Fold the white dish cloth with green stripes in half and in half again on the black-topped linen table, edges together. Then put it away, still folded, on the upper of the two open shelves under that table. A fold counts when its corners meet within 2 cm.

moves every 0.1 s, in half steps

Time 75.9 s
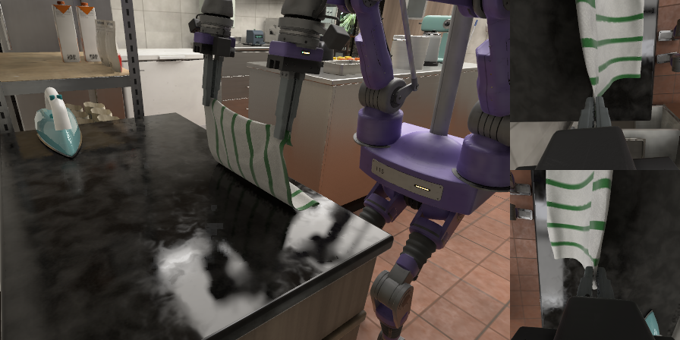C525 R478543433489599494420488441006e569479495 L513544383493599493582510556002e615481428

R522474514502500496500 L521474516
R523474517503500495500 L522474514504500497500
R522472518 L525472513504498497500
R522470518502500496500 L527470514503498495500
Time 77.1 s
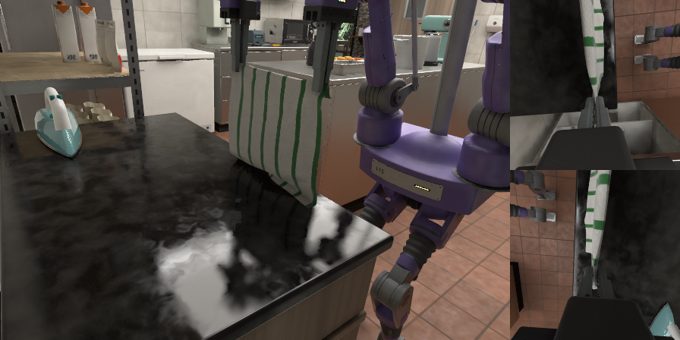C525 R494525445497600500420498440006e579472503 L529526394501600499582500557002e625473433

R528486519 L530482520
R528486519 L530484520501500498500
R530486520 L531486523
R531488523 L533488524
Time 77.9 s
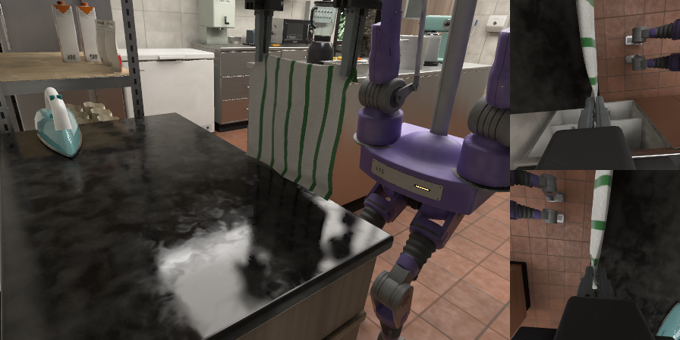C525 R507520454498600500420498440006e592466511 L543521404502600499582499557002e640467439

R521506516 L521506516
R518512514 L519514515
R516516513 L515518515
R514518512 L513518514
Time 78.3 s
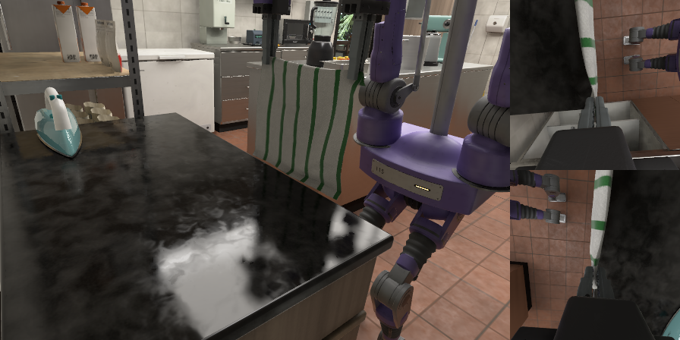C525 R511523457498600500420498440006e597465514 L547523407502600499582499557002e645466441

R514522512 L512520511
R512524511 L511522508
R511522508 L512524506
R511520508 L511522506
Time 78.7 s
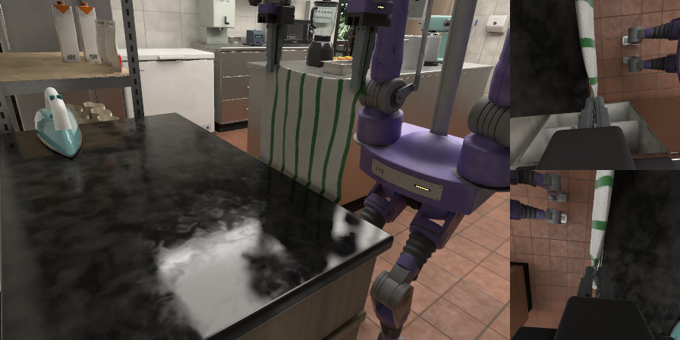C525 R514527459498600500420498440006e600465516 L549528409502600499582499557002e648465442

L507514504
R502504501
hold
hold
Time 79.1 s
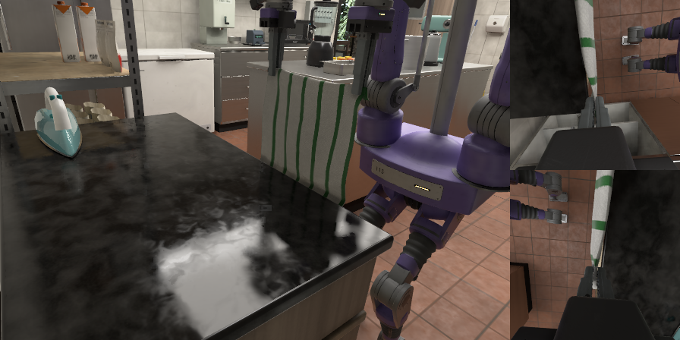C525 R515529460498600500420499440006e601464517 L550530410502600499582499557002e649465443

hold
hold
hold
hold
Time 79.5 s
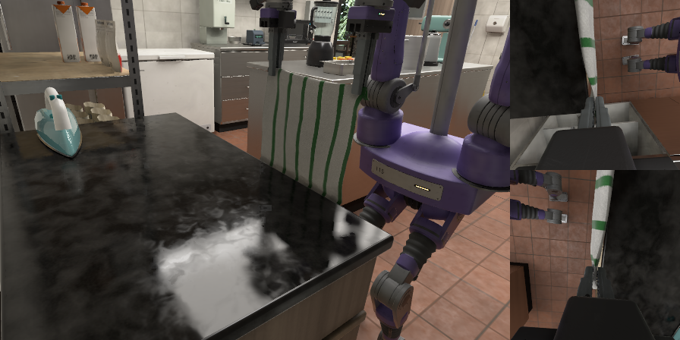C525 R515529460498600500420499440006e601464517 L550530409502600499582499557002e649465443

R494500495 L494500495
R487500491 L488500489
R483500489 L484500487
R484500487 L484500487
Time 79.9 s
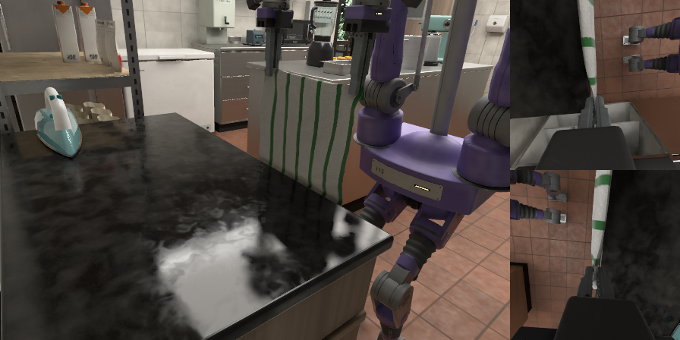C525 R513529458498600500420499440006e599465515 L548530408502600499582499557002e647465442

R482500486 L484500487
R481502485 L484502487
R481504485 L482502486
R481502485 L481502485
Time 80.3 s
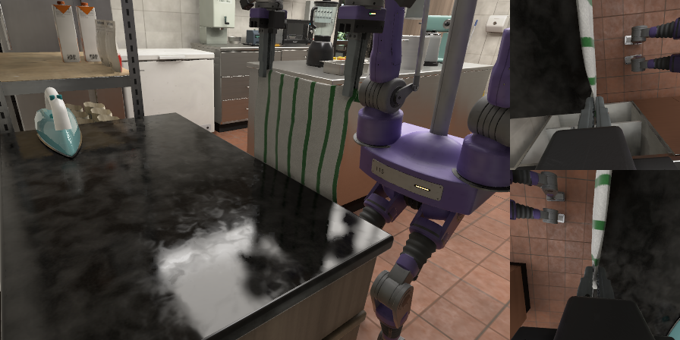C525 R509530455498600500420499440006e594466512 L544530405502600499582499557002e643466440

R481502485 L478502482
R479502484 L476504481
R477502483 L474504480
R473504482 L473506482
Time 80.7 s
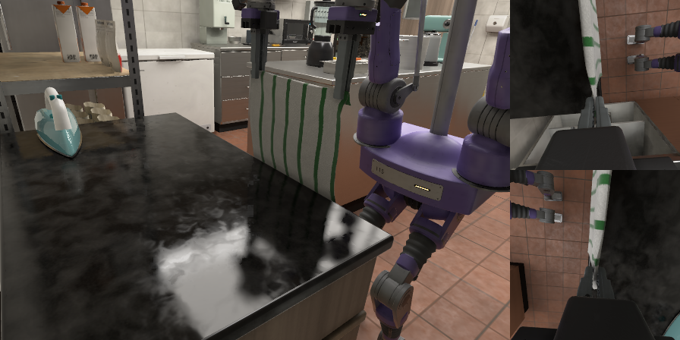C525 R504530451498600500420499440006e590467509 L539531401502600500582499557002e637468438

R474506480 L473506482
R474508480 L473506483
R473510482 L473508482499500502500
R472510481 L472510481
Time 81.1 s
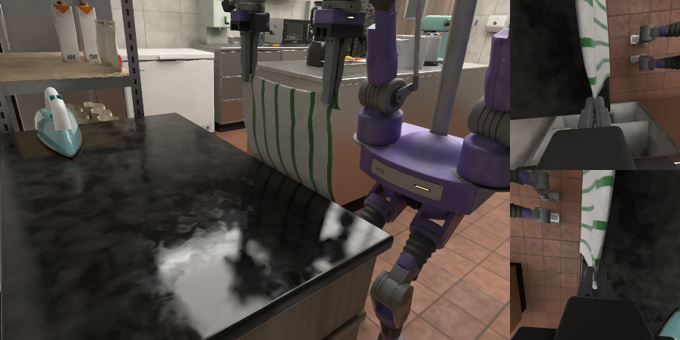C525 R498532447498600500420499440006e584470505 L533532397502600499582499557002e630471435

R472506481498500504500 L472510481498500504500
R473506479 L472510481
R476508481498500504500 L476510481498500504500
R476512481498500504500 L476510481498500504500
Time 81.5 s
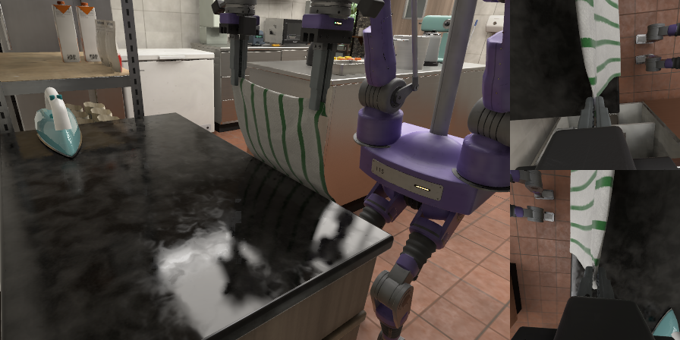C525 R492533443496600499420497440006e579472502 L527535393500600498582501557002e625474433

R473514482497500505500 L476512481495500504500
R472514481495500504500 L476514481
R474514480495500504500 L474516484497500505500
R476516481497500505500 L474518484497500505500
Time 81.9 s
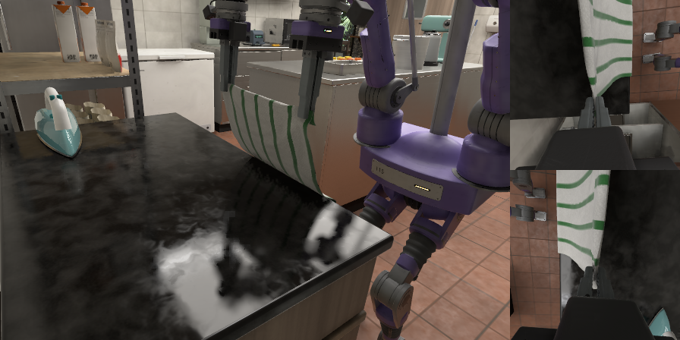C525 R486536439493600497420493441006e575475499 L522538389497600496582505557002e621476431

R476518481497500505500 L474518484495500504500
R476518481495500506500 L473518483495500506500
R477518483495500506500 L474518484496500507500
R479516484497500505500 L477516483497500505500
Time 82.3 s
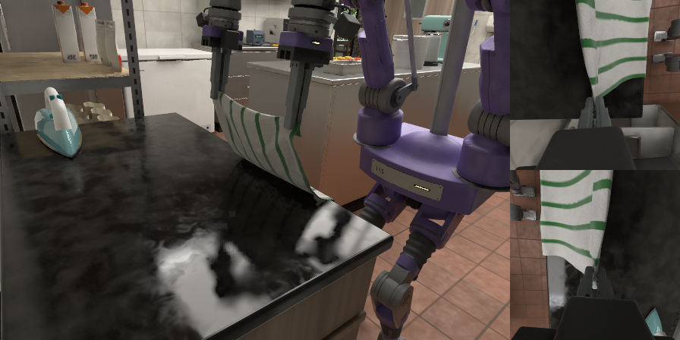C525 R481540435489599494420487441006e572476497 L516542385492599493582510556002e618478430

R479516484497500505500 L479518484497500505500
R479518484495500506500 L478518486495500506500
R478518486495500506500 L478518486495500506500
R480518487497500505500 L481518485495500504500
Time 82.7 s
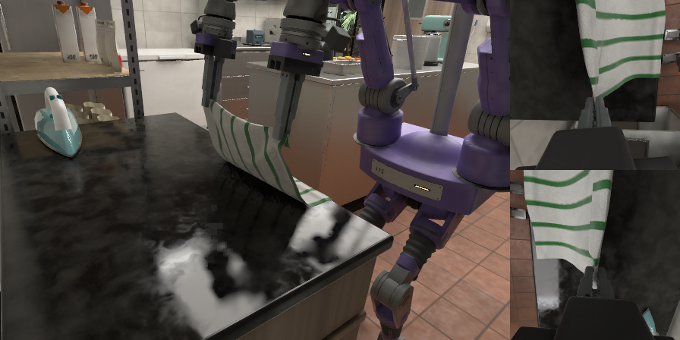C525 R476544432485598491421482441006e570478496 L511546382488599490581515556002e616480429

R479518484497500505500 L482518484497500505500
R479518484495500504500 L482516484496500507500
R482518486495500506500 L481516485495500506500
R484518487496500507500 L481516488495500506500
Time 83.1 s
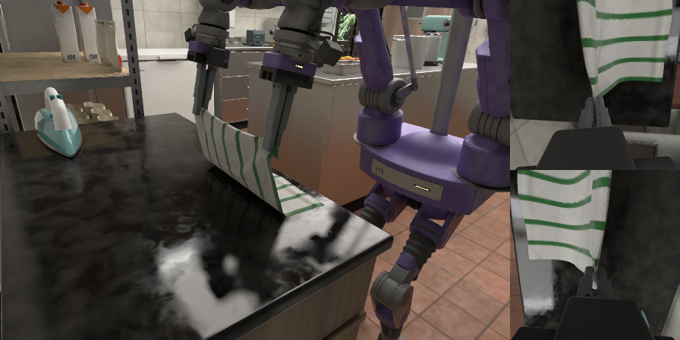C525 R472548428481597488422477442006e568480495 L507549378484598487581521555002e614482427

R484518487497500505500 L483518489497500505500
R481518488495500504500 L482520486497500505500
R481518488495500504500 L483520484495500504500
R483518489497500505500 L485516485495500504500
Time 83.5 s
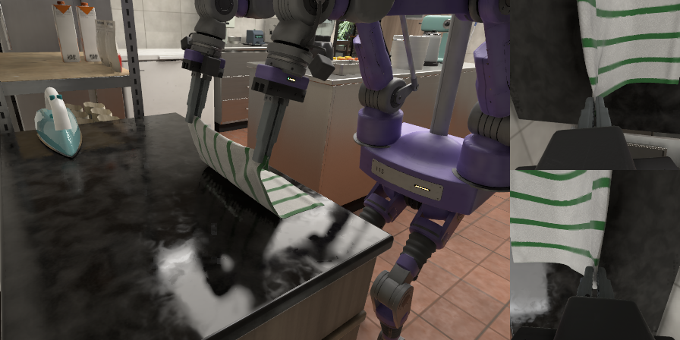C525 R469552426478596486422474443006e566481493 L503553376481597485580524555002e612483427

R485518490497500505500 L486514488497500505500
R487516491495500504500 L487514491497500505500
R487514491495500504500 L487514491497500505500
R489512492497500505500 L489514492495500504500
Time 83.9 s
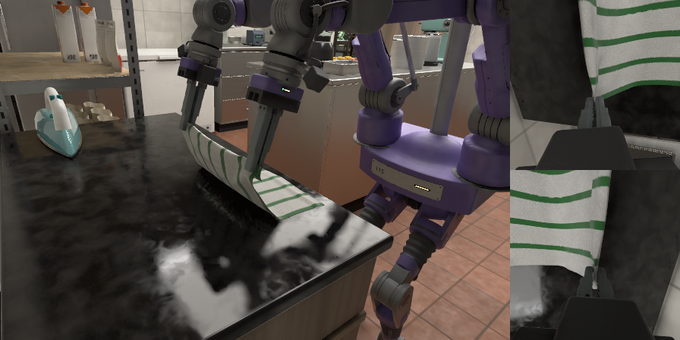C525 R465556424474595483424469444006e565482493 L500557373477596482579529554002e611484426

R489510490498500504500 L490514493
R489510492498500504500 L489512494498500504500
R490512493498500504500 L489510494498500504500
R494510495498500504500 L492508494498500504500
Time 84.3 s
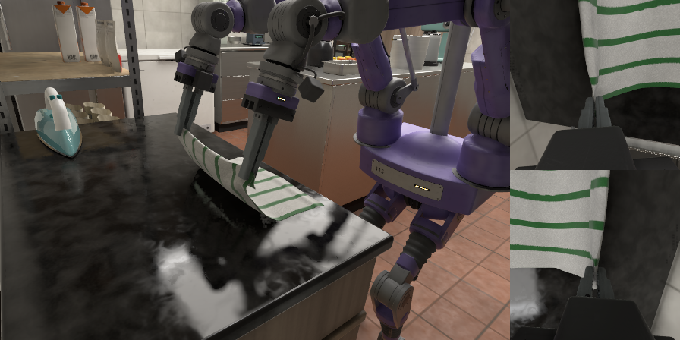C525 R463559422471594481425466444006e564484492 L498559372475595480578532553002e610485425

L496504495
R498502499 L498502499
hold
hold
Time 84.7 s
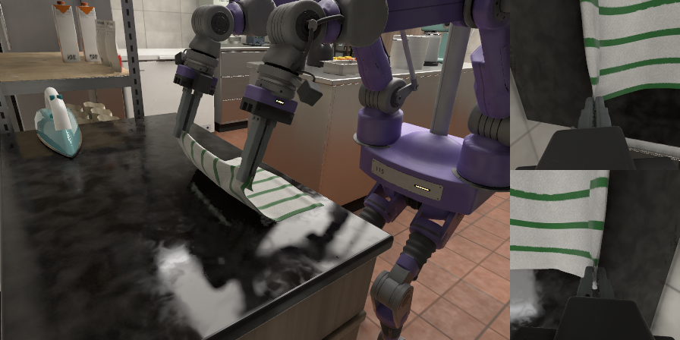C525 R462559421470594481425465444006e564484492 L497560371474594480578533553002e610486425

R503500504 L505500503
R508500506501500498500 L511500506
R511500510 L512500506501500498500
R512502511501500498500 L511500508
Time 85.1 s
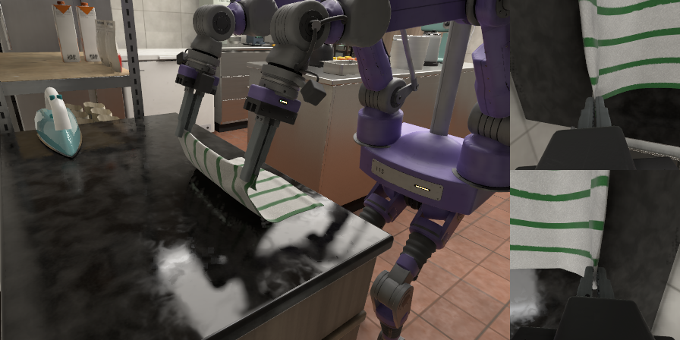C525 R464559423471594481425465444006e565483492 L499560372474595480578533553002e611484426

R511502513502500496500 L512502511502500496500
R511500513 L514502512
R513500514502500496500 L513502514501500498500
R516502513 L513502514502500496500
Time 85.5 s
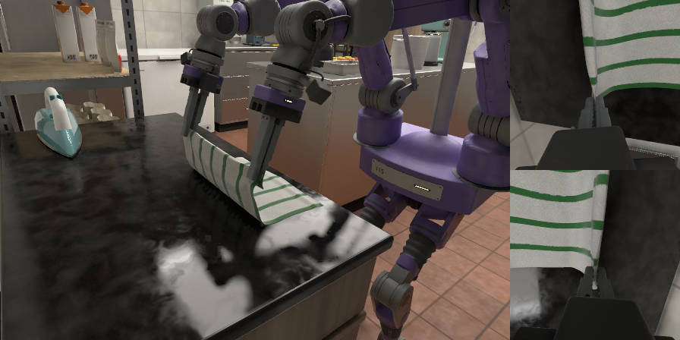C525 R466560425473595482424468444006e566481494 L502561375476595481579531554002e613483427

R516502513502500496500 L515500515
R516502513 L516500513504500497500
R516504513504500497500 L516504513504500497500
R516504513505500496500 L516506513502500496500
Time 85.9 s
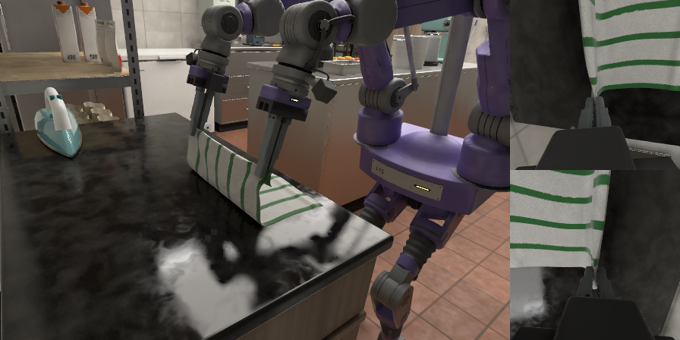C525 R470560428475595484423470443006e568479495 L505561378478596483579528554002e615481428

R517504511503500495500 L516506513503500495500
R518504514503500495500 L515504515503500495500
R518506514505500496500 L517506516505500496500
R518508514505500496500 L518508516505500496500
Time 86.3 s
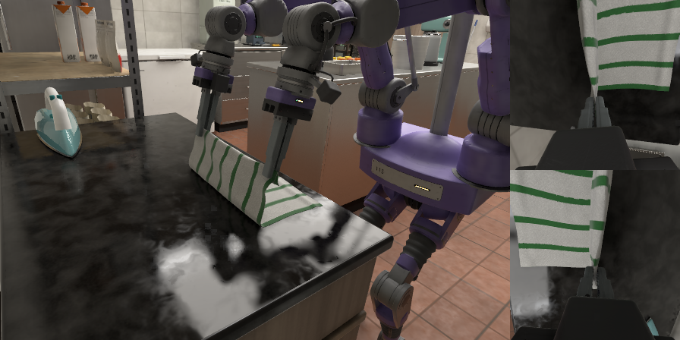C525 R474561431478597486422474442006e570478496 L509562381481597485580524555002e616480429

R518510514503500495500 L519508515503500495500
R518510514503500495500 L517508516504500493500
R515510515505500496500 L517512516505500494500
R515514515505500494500 L518514514505500496500
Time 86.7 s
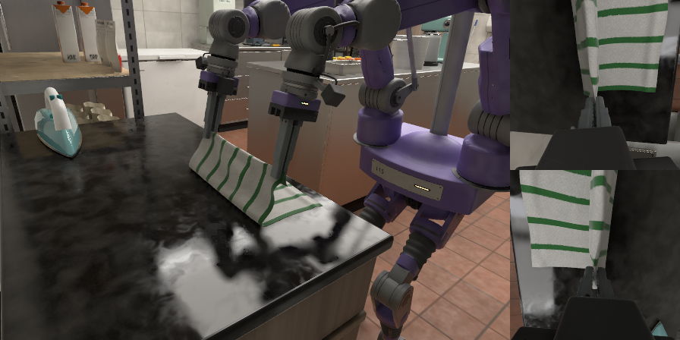C525 R477563434482598489422479442006e571477497 L513564384486598488581519555002e617479430

R515514515504500493500 L518514514503500495500
R515514515503500495500 L517514516503500495500
R515514515505500496500 L517516516505500496500
R514516512505500496500 L516516513505500494500
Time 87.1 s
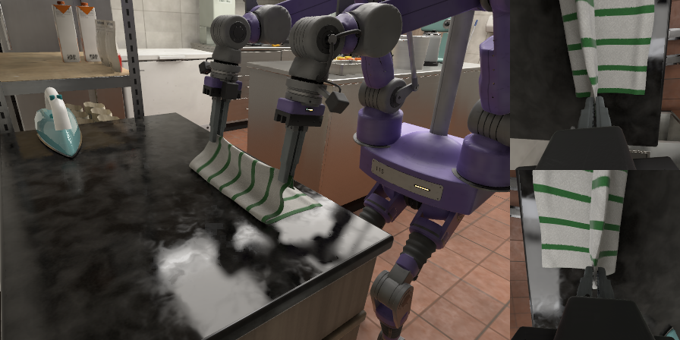C525 R481567437486599492421484441006e571477497 L516568388489599490582515556002e619478430

R513518509503500495500 L515518510504500493500
R512518511504500493500 L512520511503500495500
R512516511505500496500 L512518511505500496500
R511516510505500496500 L511518508505500496500
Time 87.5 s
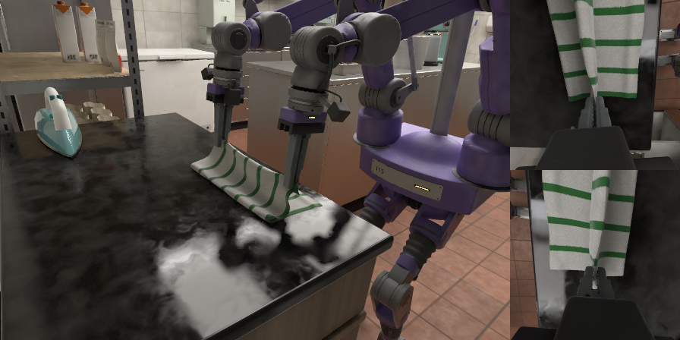C525 R483570439490599494420488441006e571477497 L519572390493600493582510556002e618478430

R510518507503500495500 L510518507503500495500
R508520506503500495500 L507518508503500495500
R510520507 L507518508503500495500
R511518506504500497500 L509518505505500496500
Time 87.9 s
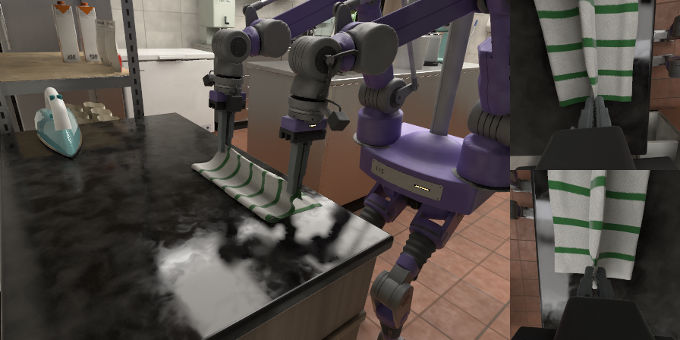C525 R486575441493600496420492441006e570478497 L521576392497600495582505556002e617479430

R508518506505500496500 L509516505
R504518505 L509516505502500496500
R504516505502500496500 L507516504502500496500
R504516505502500496500 L504516502502500496500
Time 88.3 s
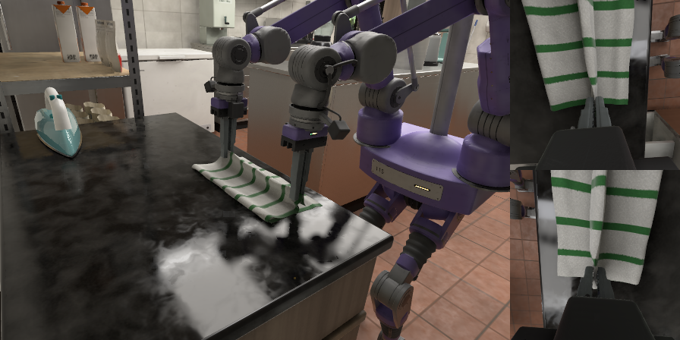C525 R487578442495600499420496441006e569479496 L523579393499600497583502556002e616480429

R503514504502500496500 L502514501502500496500
R502514501502500496500 L501512503502500496500
R502512501 L504512502504500497500
R502508501501500498500 L502512501
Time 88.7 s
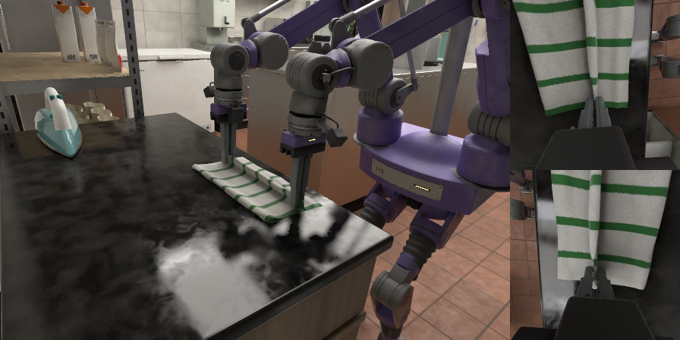C525 R487581443498600500420498441006e567480495 L524582393501600499583499556002e614481428

hold
R500502500 L500502500
hold
hold
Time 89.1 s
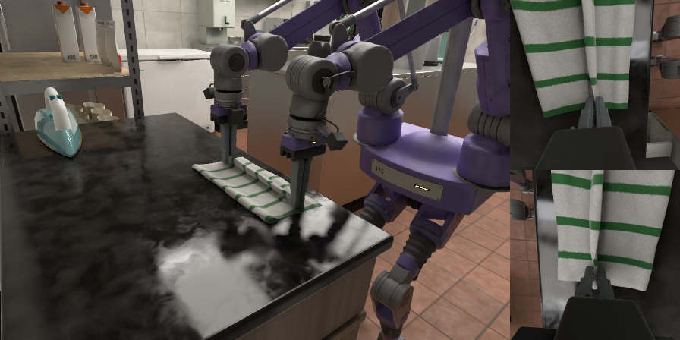C525 R488582443498600500420499441006e567480495 L524583393501600500583499556002e614481428

R500504500 L500504500
R500508500 L500508500
R499508502 L500508500
R497508501 L498508499
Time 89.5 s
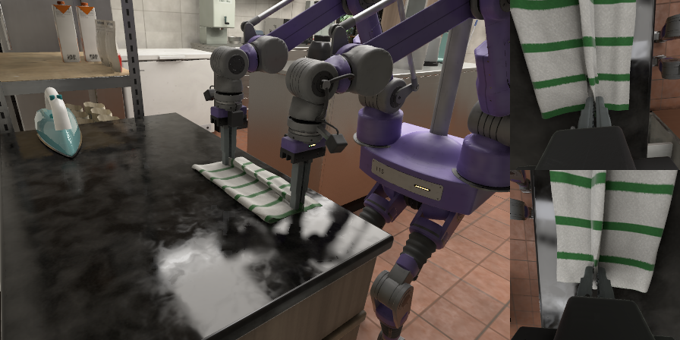C525 R488583443498600500420499441006e567480495 L524584393501600500583499556002e614482428

hold
hold
hold
R502504501502500501505 L504506502500500500514
R503504504 L504506505500500500509
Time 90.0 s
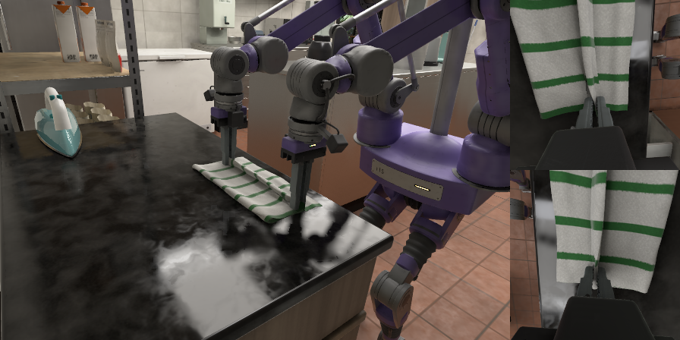C525 R488583443498600501420499441010e567481494 L524584393501600499583499556013e614482428

R503502504 L503506504
hold
hold
R500502500
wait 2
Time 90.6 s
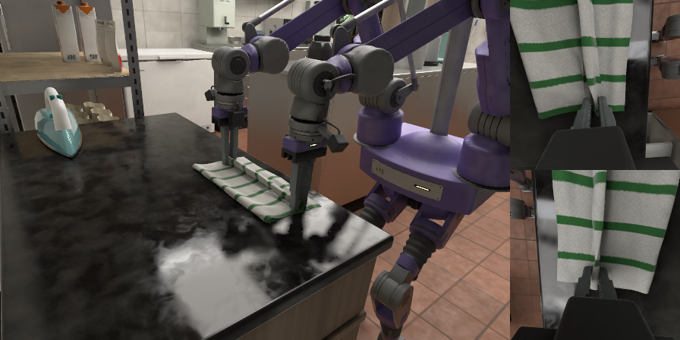C525 R488583443498600501420499441011e567480495 L524585394501600499583500556011e614481428

R504502502501500498510 L505504503501500498510
R508502502 L507504504
R508502502 L505504503
hold
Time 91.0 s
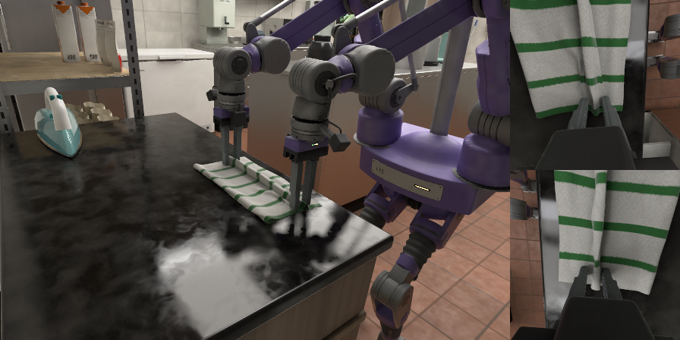C525 R489583444498600501420499441021e567480495 L526584394502600499583499556022e615481429

hold
hold
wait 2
R500494500
R501488498
